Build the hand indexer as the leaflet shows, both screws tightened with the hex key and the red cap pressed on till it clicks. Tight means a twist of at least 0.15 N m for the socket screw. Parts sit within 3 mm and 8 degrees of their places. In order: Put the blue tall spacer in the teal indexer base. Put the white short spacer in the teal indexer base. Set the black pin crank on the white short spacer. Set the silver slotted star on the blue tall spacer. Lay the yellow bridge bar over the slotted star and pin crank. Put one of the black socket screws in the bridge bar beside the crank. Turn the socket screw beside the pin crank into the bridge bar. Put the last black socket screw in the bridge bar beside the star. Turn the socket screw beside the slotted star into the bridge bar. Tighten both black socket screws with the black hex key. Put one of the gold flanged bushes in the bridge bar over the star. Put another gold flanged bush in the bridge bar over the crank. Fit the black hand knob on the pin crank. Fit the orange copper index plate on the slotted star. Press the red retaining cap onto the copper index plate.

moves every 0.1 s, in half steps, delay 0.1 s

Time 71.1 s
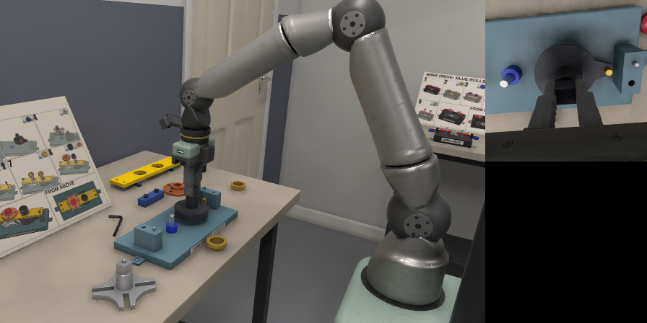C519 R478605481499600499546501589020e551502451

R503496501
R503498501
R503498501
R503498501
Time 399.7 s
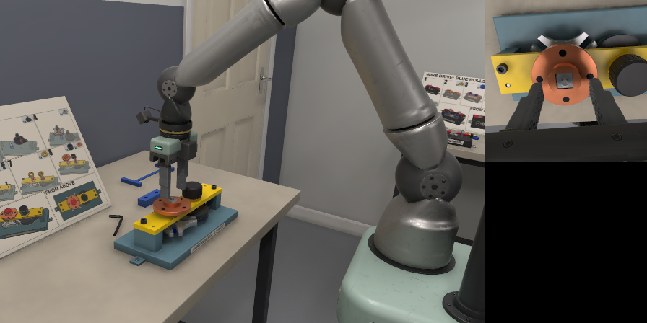C519 R469597463499600500543500590050e541487445

R496498535500468500500
R496498535500466500500
R494498536500468500497
R496496535500468500500
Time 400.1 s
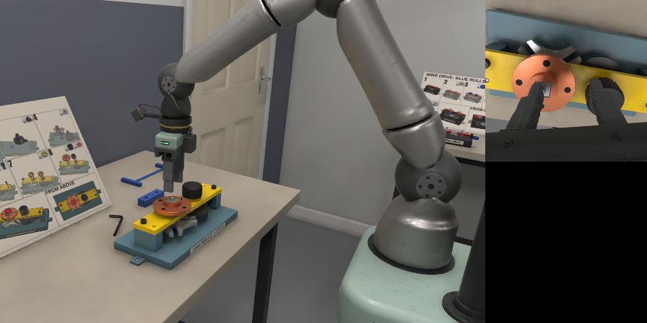C519 R468597472500600500517500598050e540488450

R496496535500468500497
R496498535500468500500
R496500535500468500500
R502504538500468500500
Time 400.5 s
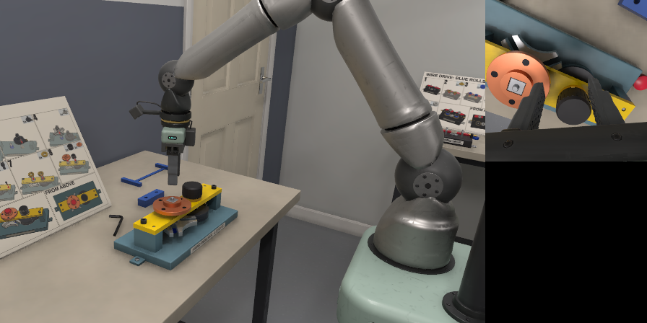C519 R467596480500600499492501600047e540490455

R509506541500470500500
R514508543500470500500
R516510542500470500500
R516510542501470502500
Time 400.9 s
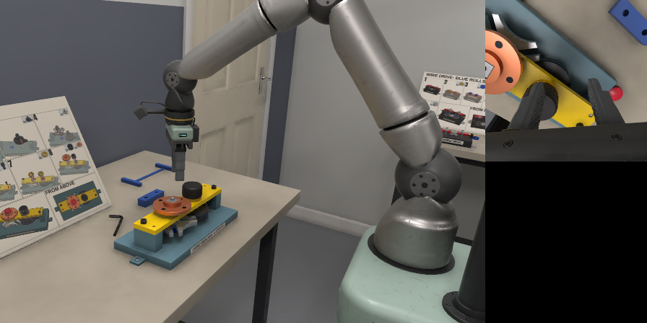C519 R468597489500600499469501595047e540491461

R514510543501470502500
R514510543500468500500
R513510541502468499500
R513510541502470499500
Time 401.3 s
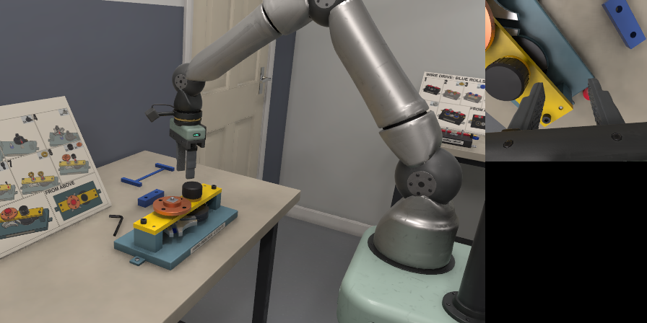C519 R471599497500600499450500586047e542493467

R513510541500470500500
R514510543500470500500
R515512540500470500497
R516522530500470500500
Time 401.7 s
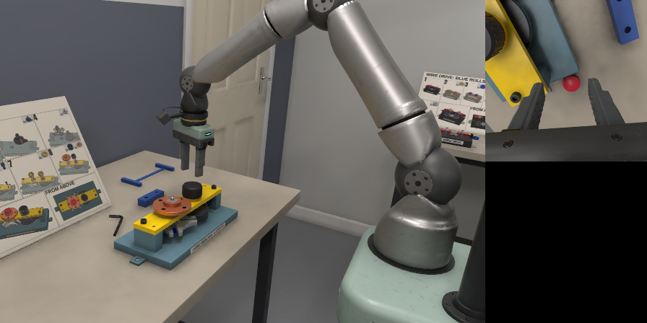C519 R475602507500600500428500570047e543495473

R521534523500472500500
R523538519500472500500
R520540518500474500500
R513540511500482500500
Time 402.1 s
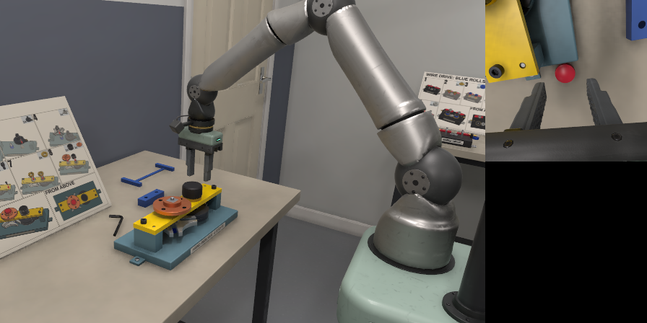C519 R479608513501600500414501551044e544497479

R505538501
R501530497
R500522500501500502500
hold
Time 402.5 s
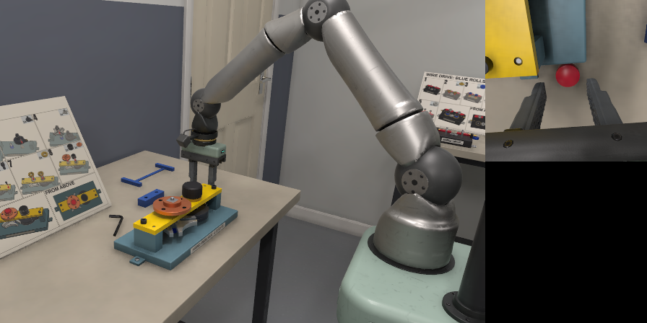C519 R481617514501600500410501544044e543500482

hold
R500500500
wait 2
R500504500
R500506500
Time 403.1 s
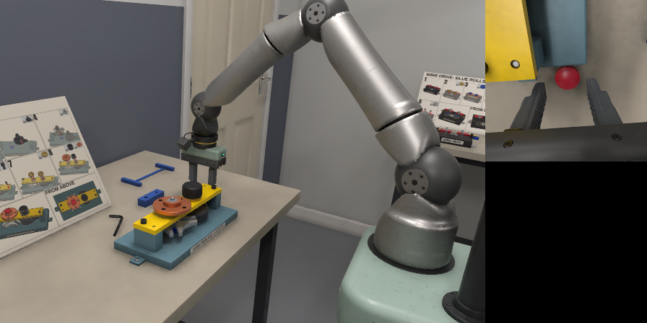C519 R481618514500600500410500544044e543501482

R500508500
R500510500499498498497
R500512500
R500510500500500500500
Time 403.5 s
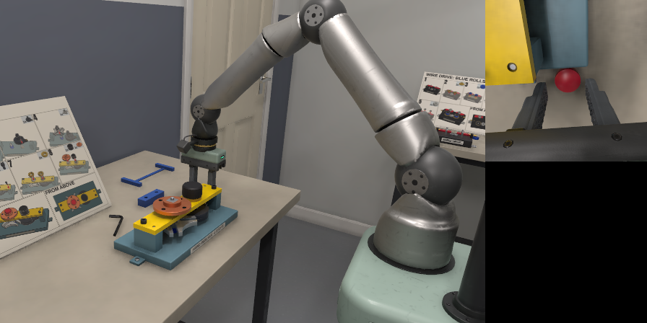C519 R481620514501600499410501544041e542502483

R500510500
R500512500
R500512500
R500512500
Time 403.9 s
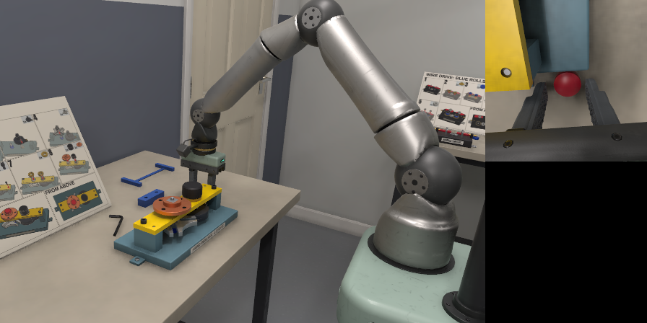C519 R481623514500600500410501544041e541503484

R500512500
R498510501
R497506499
R497504499
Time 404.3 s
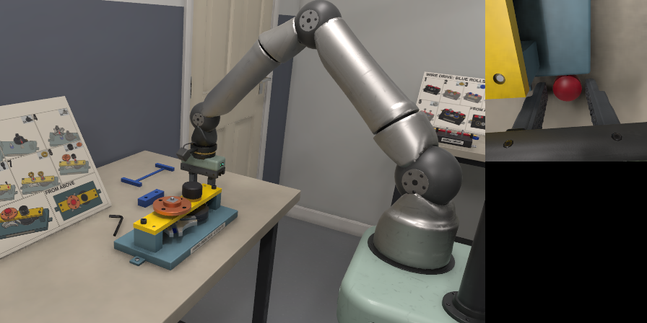C519 R481625514500600500410501544041e540504485

R500504500
hold
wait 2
R500500500500500500460
hold
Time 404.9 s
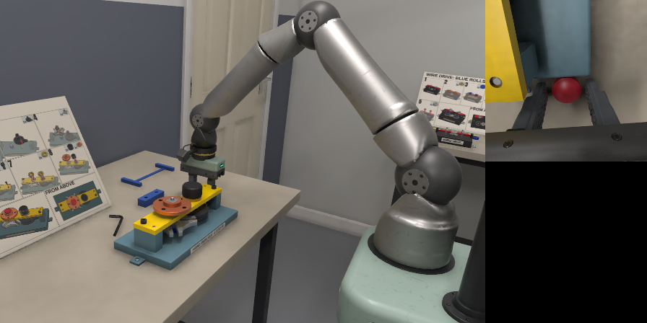C519 R480626514500600500410501544041e540505485

hold
hold
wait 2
R500490500
R500482500
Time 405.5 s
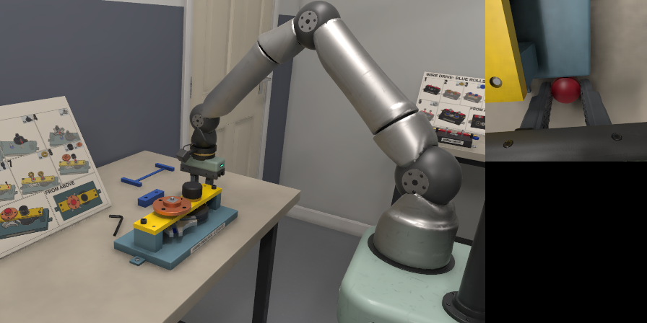C519 R480626514500600500410500544031e540505485

R500472500
R501466502
R502458503
R499450503
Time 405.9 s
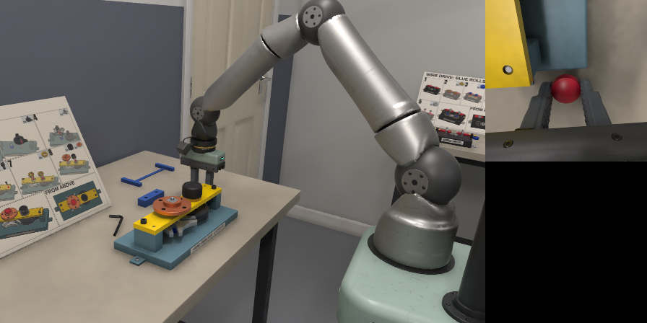C519 R480620514500600500410500544031e542502483

R497446495
R493446485
R493450481
R494452478
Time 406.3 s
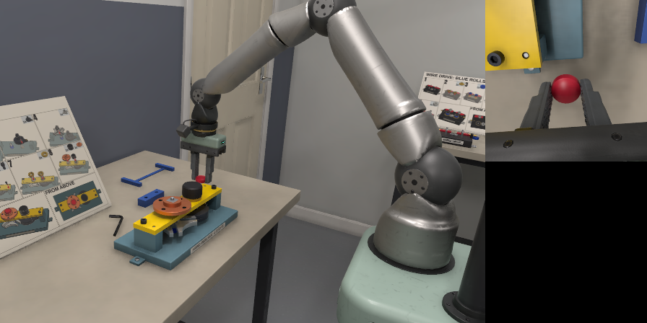C519 R480610514500600500410500544031e546497480

R489464462
R486478443
R485482437
R486484438
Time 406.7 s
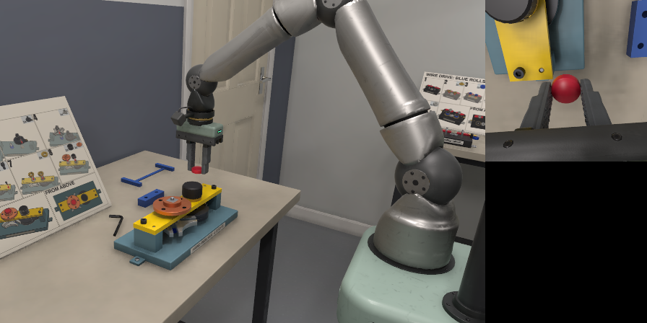C519 R478601506500600500410500544031e547492474

R484486439
R485488437
R486492431
R486498427
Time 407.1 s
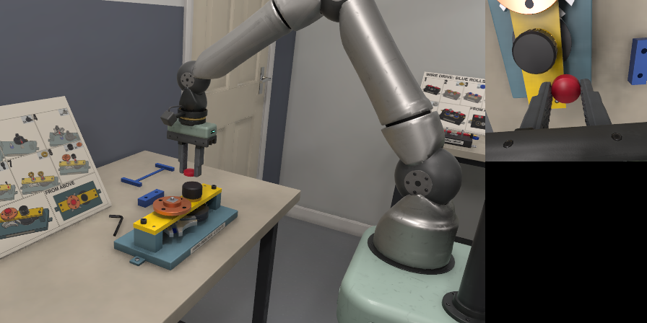C519 R474597491500600500410500544031e547489467

R486502427
R485500429
R485500429
R485504432
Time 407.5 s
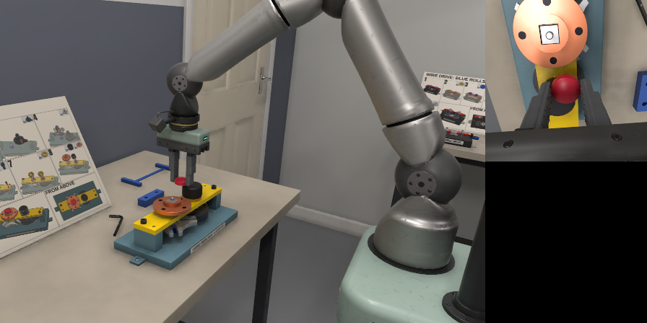C519 R472597476500600500410500544031e546488461

R489510451
R493514474
R497510490
hold
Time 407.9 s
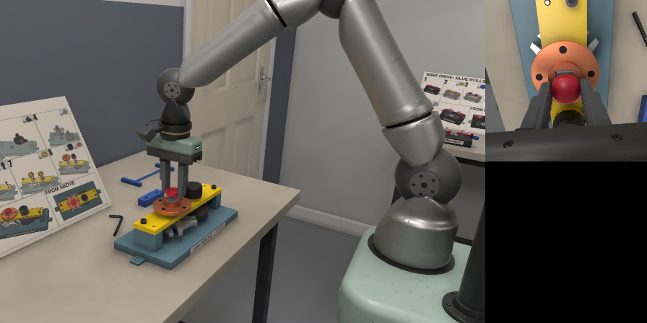C519 R469599463501600500410501544031e543488457

R500500500
hold
hold
R499500498
R500500496
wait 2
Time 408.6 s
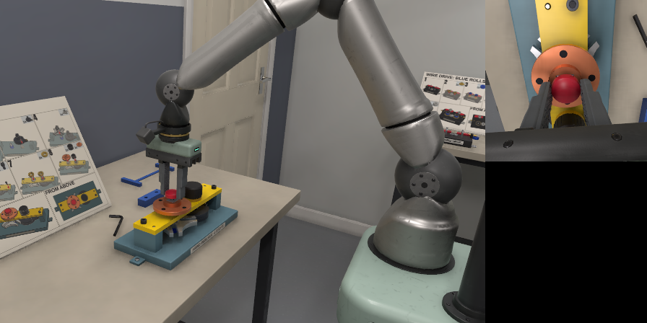C519 R468599463500600500410501544031e543489457

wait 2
R499502498
hold
R500502500
R500504500
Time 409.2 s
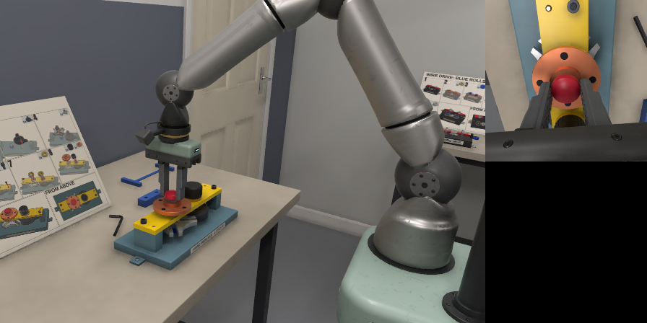C519 R468599462500600500410500544031e542489457

hold
R500502500
R500502500
R500504500
hold
R502506499
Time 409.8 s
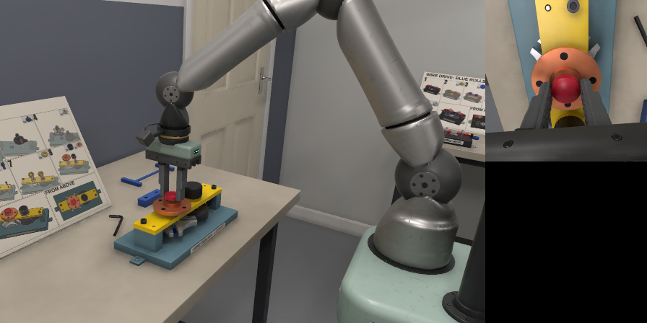C519 R468600462500600500410500544031e542489457

R500508500
R500500500
hold
hold
hold
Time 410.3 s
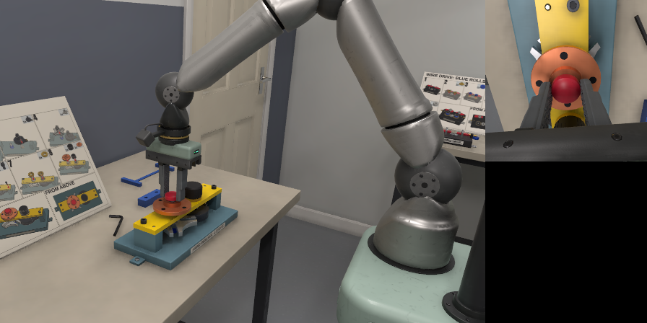C519 R468600463500600500410500544031e542489457

R499500498
hold
R499502498
R501506497
R501512497
R502516499
hold
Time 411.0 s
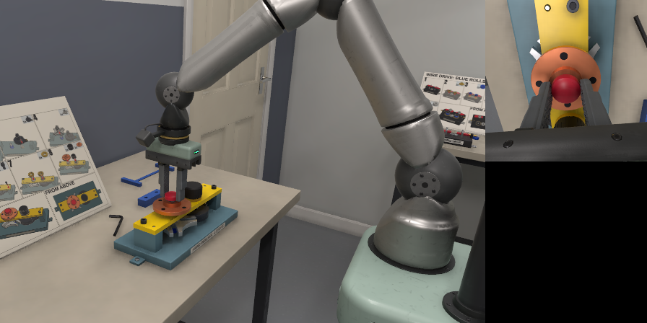C519 R468600462500600500410500544031e542489457

R501516497
R501510497
R501512497
R501516497
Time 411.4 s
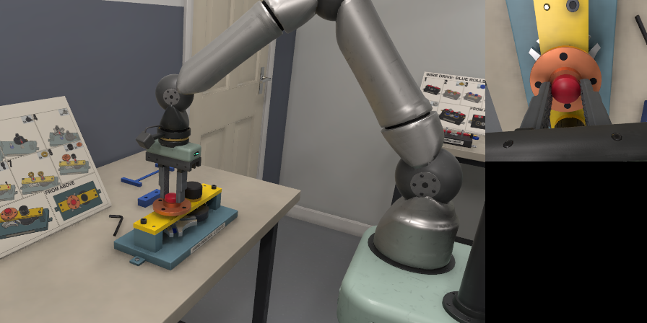C519 R468601463500600500410500544031e541489457

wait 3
R501518497
hold
hold
R499506498
R501510497
R502512496
hold
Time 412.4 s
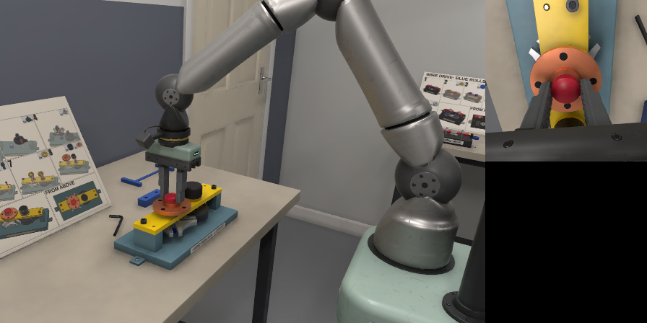C519 R468601463500600500410500544031e541489457

hold
R502508496
R501506497
hold
hold
R501502497
R501500497
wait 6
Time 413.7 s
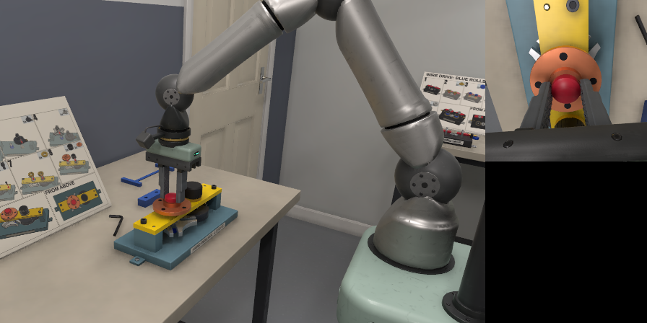C519 R468601463500600500410500544031e542489457

R503498498
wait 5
R500500500500500500500
hold
hold
hold
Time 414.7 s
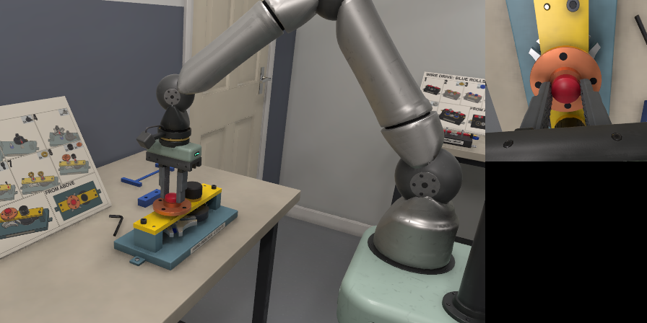C519 R468601463500600500410500544030e542489457

R500500500500500500514
hold
hold
hold
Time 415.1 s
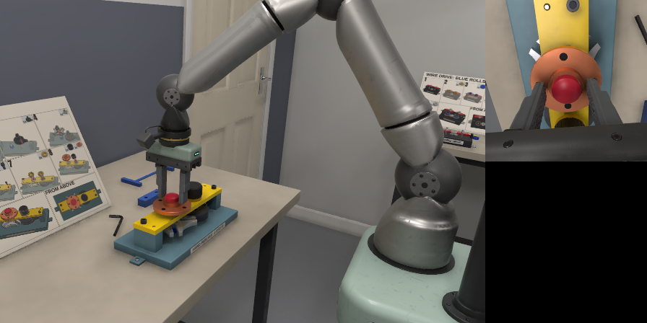C519 R468601463500600500410500544044e542489457

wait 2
R501488497
R501476497500500500506
R501466497
R500462500500502500507
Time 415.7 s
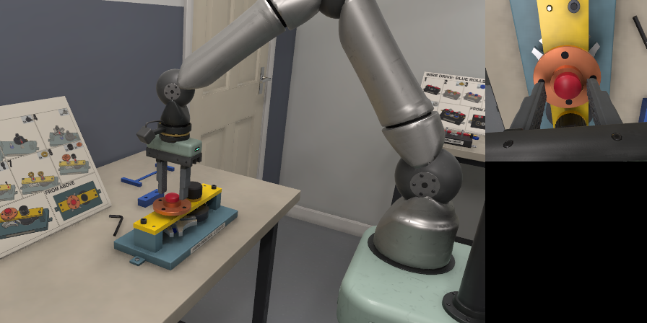C519 R469598462500600500410500544051e543488457

R505466501500516500500
R509476504500530500500
R512480504499536498500
R513480502499536498504
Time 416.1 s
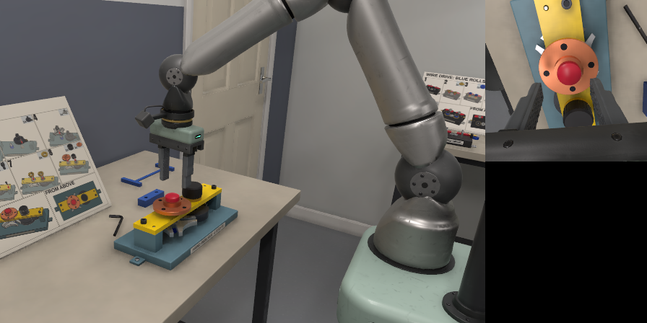C519 R470591463500600500418500557051e547485455

R513478502500536500500
R514480503500536500500
R512480504500536500500
R514480503500536500504
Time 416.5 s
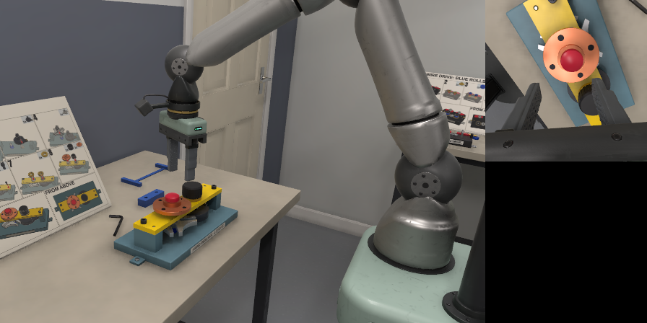C519 R472587463500600500434500575055e550483452

R514480503500536500500
R515482505500536500500
R515482505500536500500
R515480505500536500503
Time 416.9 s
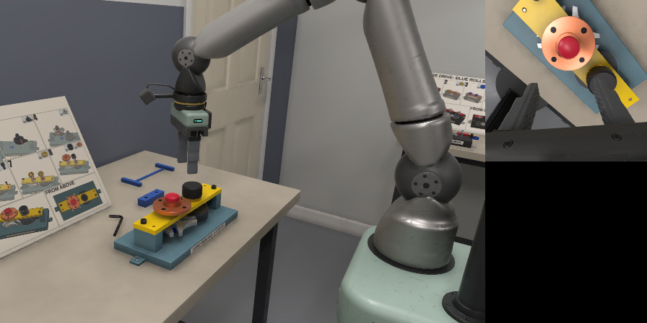C519 R476582464500600500461500592059e554481450

R513480506499536498500
R512480504499536498500
R515480505500536500500
R516480504500536500504
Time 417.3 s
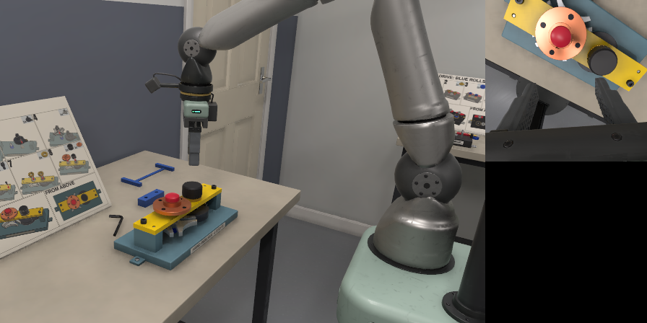C519 R479577466500600499489501599062e558479448

R515480505500536500500
R512480504500536500500
R514480503500536500500
R514480503500536500503
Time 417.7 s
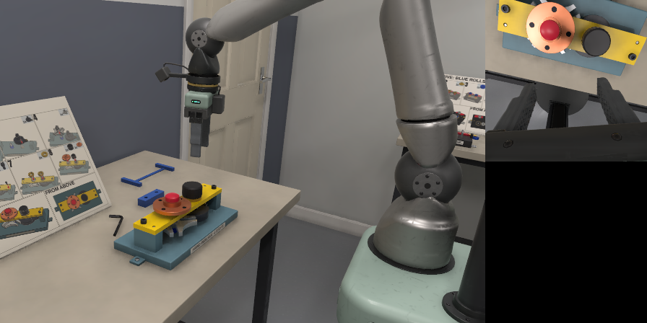C519 R482573467499600500517500599066e562477446

R511482503500532500500
R508484502500526500500
R507490500499518498500
R505494501499512498500
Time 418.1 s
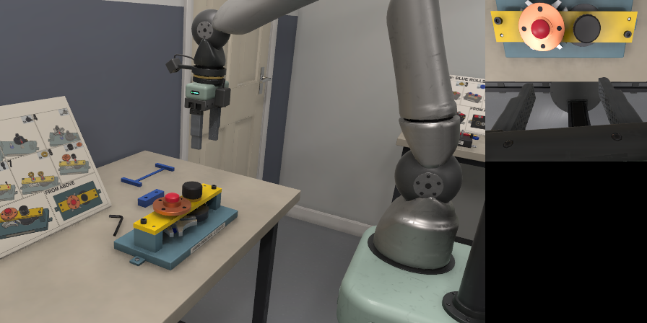C519 R485569467499600500539501592069e565476444

R501496502
R500498500
hold
hold
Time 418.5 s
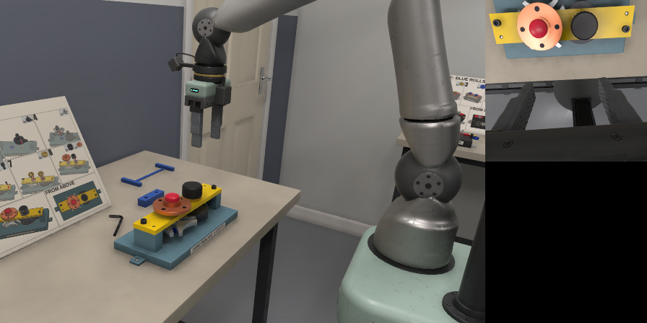C519 R485568467500600499543501590069e566476444

hold
hold
hold
hold
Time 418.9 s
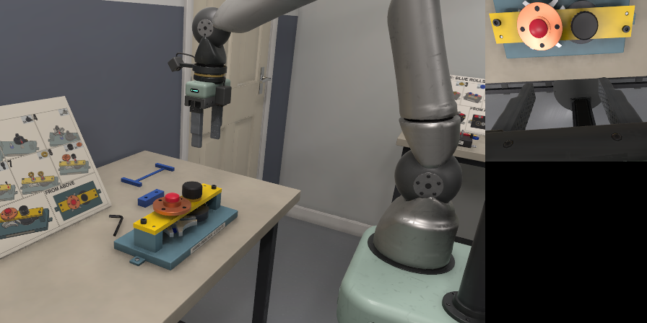C519 R485568467500600499543501591069e566476444

hold
hold
hold
hold
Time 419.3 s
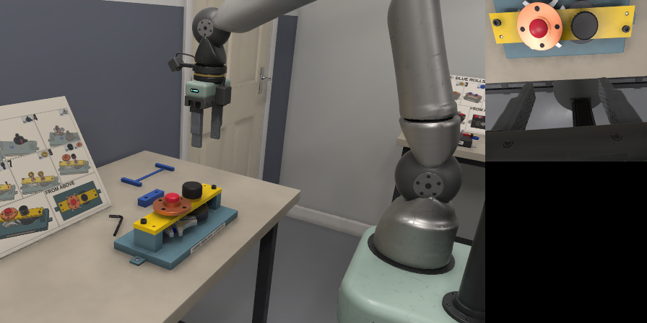C519 R485568467500600499542501591069e566476444

done
